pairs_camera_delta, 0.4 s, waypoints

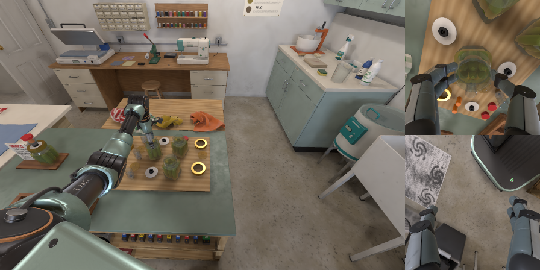R 280 820 515, -2 84 55, -50 -48 72, 126, tips 0 -75 146, 12 74 147, -12 74 147. L -271 32 844, 0 72 69, 37 64 -67, 56, tips 0 39 145, 12 -34 146, -12 -34 146. Base. Camera 1588, 0 -72 -69

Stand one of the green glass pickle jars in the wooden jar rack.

R: position x=+0 y=+0 z=+0 thumb thumb_x=+0 thumb_y=+0 thumb_z=+0 index index_x=+0 index_y=+0 index_z=+0 middle middle_x=+0 middle_y=+0 middle_z=+0 | L: position x=-8 y=-42 z=-42 rotation rx=-0.3 ry=+4.8 rz=+5.2 grip=-15 thumb thumb_x=+0 thumb_y=-34 thumb_z=-11 index index_x=+0 index_y=+29 index_z=-8 middle middle_x=+0 middle_y=+27 middle_z=-8 | base forward=+0 left=+0 turn_left=+0.0
